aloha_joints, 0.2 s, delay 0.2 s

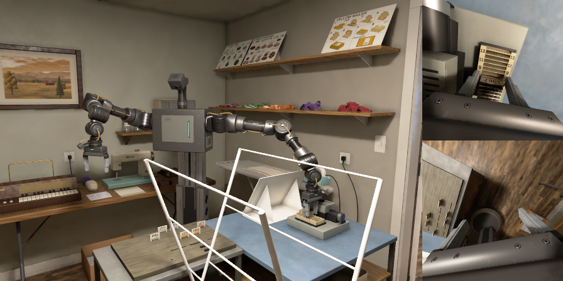R joints 113 27 -118 88 -73 21 150, 580 -255 1146, 0 0 -100, 0 -100 0, 110. L joints 72 88 -126 60 -40 23 -55, 207 806 899, 1 1 -100, 78 -62 0, 56. Torso joints 872. Base. Camera 1837 759 1502, -94 -30 -14, -30 95 0
[1.259, 1.544, -2.191, 1.054, -0.693, 0.397, -0.964, 0.51, 1.966, 0.469, -2.061, 1.543, -1.277, 0.360, 2.612, 1.00, 0.872, 0.000, 0.000, 0.000]

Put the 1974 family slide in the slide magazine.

[1.328, 1.591, -2.120, 1.081, -0.833, 0.352, -1.052, 0.51, 1.967, 0.471, -2.060, 1.547, -1.277, 0.359, 2.613, 1.00, 0.872, 0.000, 0.000, 0.000]
